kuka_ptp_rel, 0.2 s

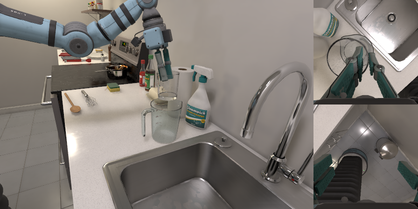R joints 70 0 45 0 -115 0, 553 -211 216, 0 0 -100, 0 -100 0, 120. L joints 60 42 61 33 -110 -20, 499 500 263, 30 -2 -95, 0 -100 2, 11. Torso joints 488. Camera 643 -69 420, -26 87 -41, 95 30 5

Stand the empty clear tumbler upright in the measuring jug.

L: PTP_REL {A1 -0.03, A2 -0.16, A3 -0.84, A4 -1.03, A5 0.36, A6 -1.22}
L: GRIP(0.0)
